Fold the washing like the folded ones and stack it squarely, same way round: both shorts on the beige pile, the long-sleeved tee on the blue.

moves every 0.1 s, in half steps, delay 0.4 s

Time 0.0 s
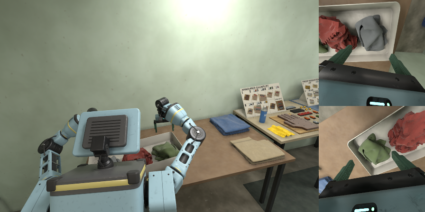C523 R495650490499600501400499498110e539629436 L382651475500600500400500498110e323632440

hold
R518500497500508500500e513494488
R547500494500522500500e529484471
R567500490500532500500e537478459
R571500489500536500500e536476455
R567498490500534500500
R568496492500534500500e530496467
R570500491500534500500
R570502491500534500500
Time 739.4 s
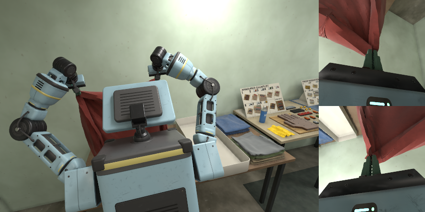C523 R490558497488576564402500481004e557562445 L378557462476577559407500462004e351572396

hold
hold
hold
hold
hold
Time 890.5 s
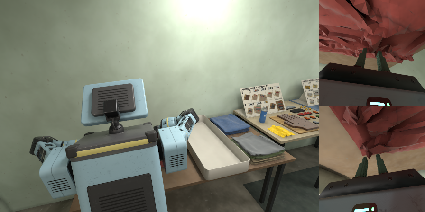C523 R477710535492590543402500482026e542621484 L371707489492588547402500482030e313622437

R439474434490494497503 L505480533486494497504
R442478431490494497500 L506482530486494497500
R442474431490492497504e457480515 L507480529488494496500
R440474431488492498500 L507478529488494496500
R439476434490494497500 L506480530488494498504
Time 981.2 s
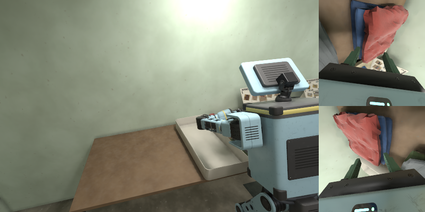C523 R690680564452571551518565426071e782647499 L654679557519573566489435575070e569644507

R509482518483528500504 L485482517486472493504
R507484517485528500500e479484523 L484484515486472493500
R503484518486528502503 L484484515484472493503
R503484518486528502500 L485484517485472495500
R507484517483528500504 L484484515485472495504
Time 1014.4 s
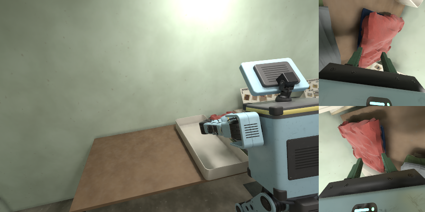C523 R691687560464569562511570429056e783648498 L655686552507569572484429569055e575657504

R494480507482526499505e463488536 L484480509483478496505
R494478507482526499500 L484478509483480496500
R493478509481526497505 L485480510483480496505
R490478508481526497500 L485480510485478495500
R491478506482526499505 L484480509485478495505
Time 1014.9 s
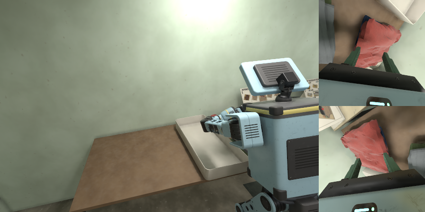C523 R689681562479579557494557418071e774646507 L651680555497580561467442574070e579653507

R491478506484526498500 L484478509483478494500e507472512
R491478506484526498505 L484478509483478494505e502458516
R491478506481526497500 L485476510483480496500e502454516
R491478506481526497505 L486478508483480496505e503456514
R492476507482526499500e464468523 L488476507483478496500e503456514
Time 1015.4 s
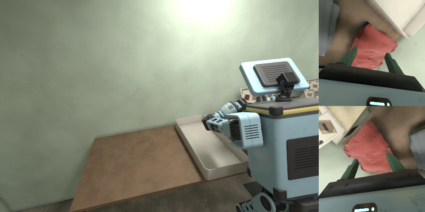C523 R687675564493588546475543414081e763643516 L647674558490588546450456574080e582649509

R494476507483526500503e472458522 L486478508484478493504e503458512
R497476508486528503500e481458516 L487478510488476492500e497462508
R495472509490528506503e486460512 L486476512492472490503e493462505
R493474509491530510500e489460509 L488478513493470488500e493464503
R493474509491530510504e490464508 L488478513495470487503e493464503
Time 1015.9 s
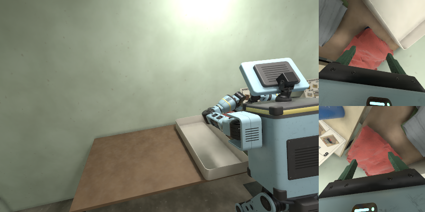C523 R685669566504595531454530416094e753636523 L643668560487595530434469568094e583638513

R494472511491528510500 L491476515495470487500e493464503
R493474509491528510503e488474507 L491476515495470487504e494466502
R493472509491530510500 L491474515495472487500e494464500
R494470511491530510503e489472504 L488474513493472488503e494466500
R494472511491530510500 L488476513493470488500
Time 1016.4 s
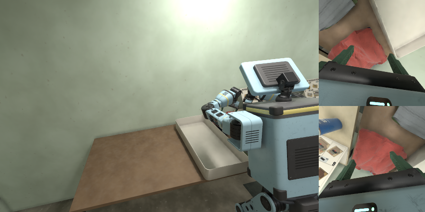C523 R684662568503598522431518430101e749627525 L640662564490598520415482549100e581628514

R494472511491530510504 L491478515495470487503
R494470511492528512500e492476501 L491476515496470489500
R496474510493526509500e496468500 L489480515496472489500
R498484505496518506500 L493488509497484493500
hold
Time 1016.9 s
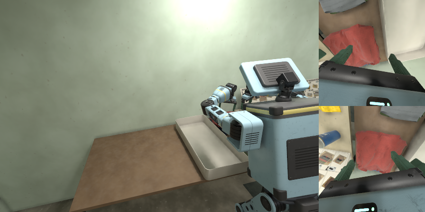C523 R682654571499599513413505451110e746621526 L637655568498599513403495525110e580621514

L500498500
hold
hold
hold
R501506504499484498496 L494506502498498501496
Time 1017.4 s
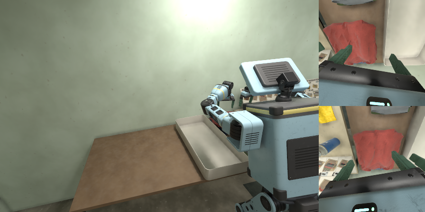C523 R681651572495599510407499463110e745617526 L636652570501599510401500512110e580620514

R502512506499468498492 L491512504498496501492
R505516507497462497500 L489514504
R505514507499462496496 L488512503499498498496
R504514505499462498500 L488512503499498498500
R505514507499462498496 L490514502499496498496
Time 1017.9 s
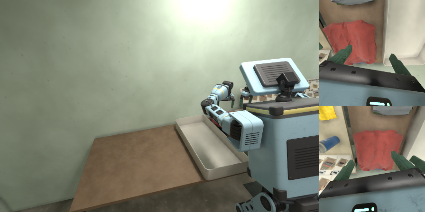C523 R681652573495599509412500452102e745617526 L635653570501600509401500511102e580621514

R506514509499462498500 L491514504497496499500
R505514507499462496496e498498501 L489512504497498499496
R505514507499462496500 L488512503500498500500
R503512507499462498496 L488512503500496500496
R502512506499462498500 L488510503
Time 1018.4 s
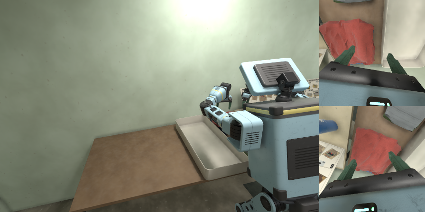C523 R683656575495600506434501425094e745619527 L632657571502600508400501508094e578623514

R505514507499462496496 L489512504497498499496
R507514506499462496500 L489514504497498499500
R505514507499462498496 L489514504497496499496
R505512507499462498500 L488512503
R505514507499462496496 L490510502500496500496
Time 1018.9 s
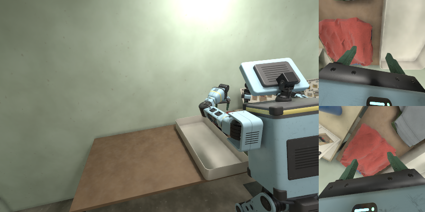C523 R684659576496600503465501406082e744620527 L629660572502600507400502506082e576625513

R505514507499462496500 L489512504
R507514506499462498496 L489514504499498498496
R507512506499462498500e500496500 L489514504497498499500
R507512506499462498496 L489512504497496499497
R505512507500462500500 L489512504
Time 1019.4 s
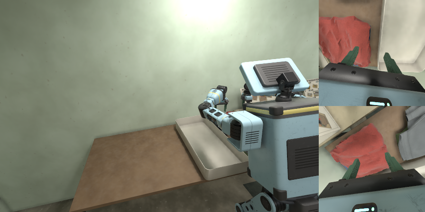C523 R686663578498600500500500400074e743621527 L626663573502600506400502503074e575626513

R505514507500464500497 L486512503499498498497
R505512507500462500500 L487512505499498498500
R505512507501462502497 L487512505500496500496
R505514507501462502500 L487512505498496501500
R505514507503462501496 L489512504497496499497
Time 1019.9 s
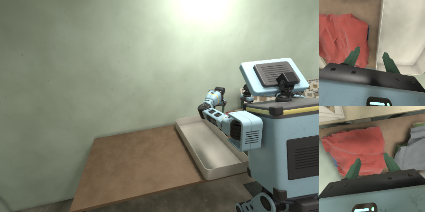C523 R687667580499600499535500406063e743622527 L622667574504600505400504500064e574628512

R503514507503462501500 L489512504
R503512507501462502497 L487512505500498500496
R503512507501462502500 L488512503500496500500
R504512505501462502496 L490512502497496499497
R505514507501462502500 L491512504
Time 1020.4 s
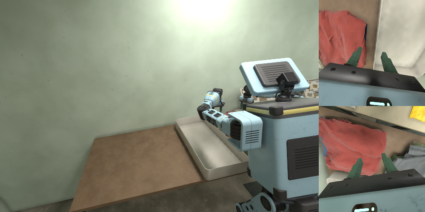C523 R688670581498600500566501425056e743624527 L619670575504600503400504497057e573630512

R505514507501462502497e504498499 L491510506499498498496
R505514507503462501500 L489510504500498500500
R505512507503462501497 L487510505498496501497
R504514505501462502500 L489512504497496499500
R504514505501462502496 L491514504499498498497e495498498
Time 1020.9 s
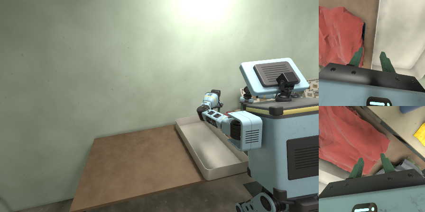C523 R689674583497600499588503453046e743625527 L617673576505600502400505495046e572631511

R505514507501464502500 L488514503499498498500
R505514507501464502497 L486512503500496500496
R505514507501462502500 L488514503498496501500
R505512507501464502500 L489512504
R504506505500478500500
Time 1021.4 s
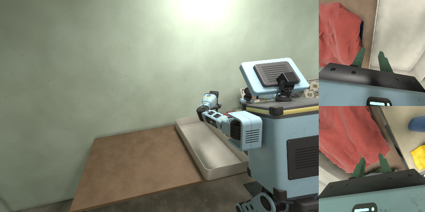C523 R691677585495600499599505486039e744626527 L613676578506600501400506492040e571631511

R501502502500492500500
hold
hold
L500500500
L500500500499500498500 B498502500
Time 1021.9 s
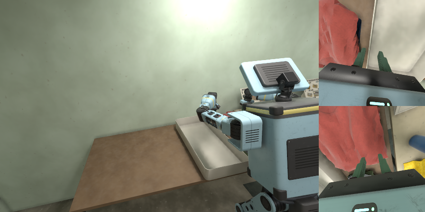C523 R692680586495600498599505510037e743627527 L611679578505600501401505490036e571632511

B496506501
B493511502
R497498497 B491516503
B488521504
L497500499 B486524504
B484528505
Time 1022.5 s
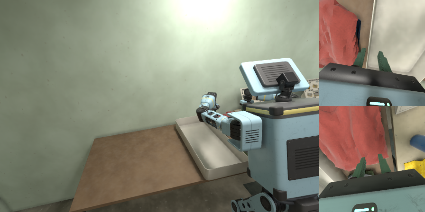C523 R690680585494600498599506511037e741627525 L609679576506600500401506490036e569632509

B482531506
B480533506
B479535506
B478536506
B478537507
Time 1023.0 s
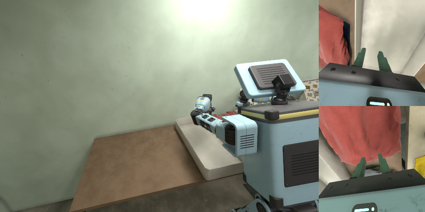C523 R674680576495600498599506512037e726627517 L593679566506600500401506488036e555632498

B478538507
B478538507
B478537506
B479535506
B480533506
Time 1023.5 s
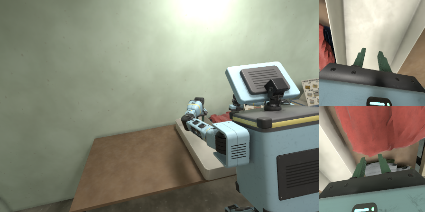C523 R652680562495600498599506515037e706627505 L572678551506600501401506486036e535632481

B481530506
B483528505
B486524504
B488520504
B490516503
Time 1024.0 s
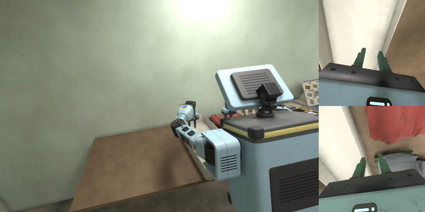C523 R632679549495600498598505517037e687627493 L552679535506600501402506483036e517632465

B493512502
B496508501
hold
hold
hold
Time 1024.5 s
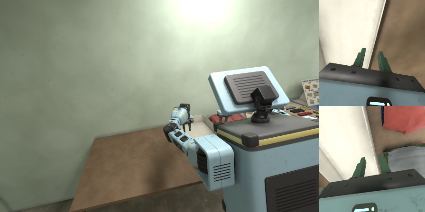C523 R621679541495600498598505518037e677627486 L541678527506600501402506482036e507632456

hold
hold
hold
hold
hold
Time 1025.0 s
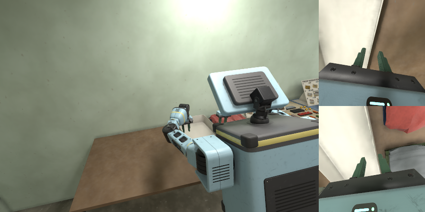C523 R620680541495600498598506518037e676627486 L540679526506600501402506482036e506632456

R504524500 L504522500
R506548500 L508546499
R509562501 L509560496
R507556501 L507556497501500502500
R504554500 L504554499
R499550498 L500550500
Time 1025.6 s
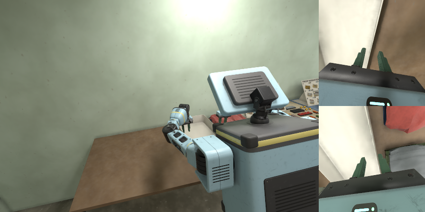C523 R621683541495600498598506518037e676630485 L541682526506600501402506482036e507635456

R497548499 L501548502
R497548499 L501550502
R500548500 L501548502
R499544498 L502544499
R500526500 L502526499
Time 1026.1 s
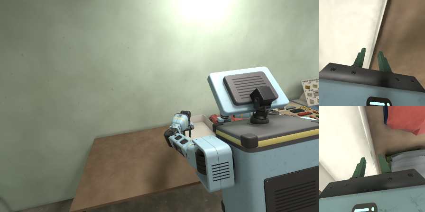C523 R621697541495600498598506518037e676637484 L542696526505600501402505482036e509642455

R500510500
R500500500
hold
R500500500502500499464 L498500501500500500464
hold
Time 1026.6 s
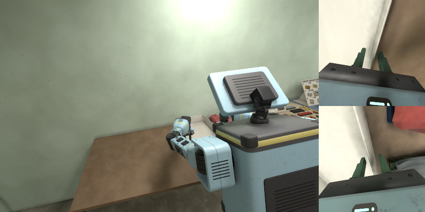C523 R621708541495600498598505518037e674641483 L542706526505600501402505482036e511646454

L500500500
hold
hold
R497498499499500503500
hold
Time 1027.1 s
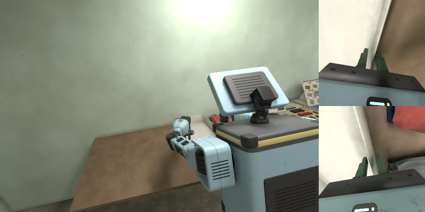C523 R621708541495600499598505518011e674641483 L542706526505600501402505482010e511646454

hold
R497492499 L504492500
R497486499 L506486500
R497480499 L506480500
R496480500e510486503 L506480500
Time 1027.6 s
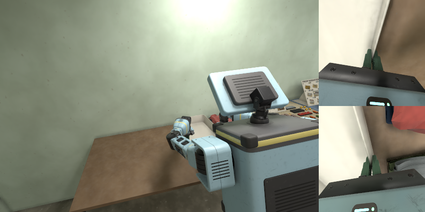C523 R622708541498600499598503518005e674641483 L542706526502600501402502482005e511645455

R496480500 L504482500e488488498
R496482500 L504482500
R496486500
L506496500
hold
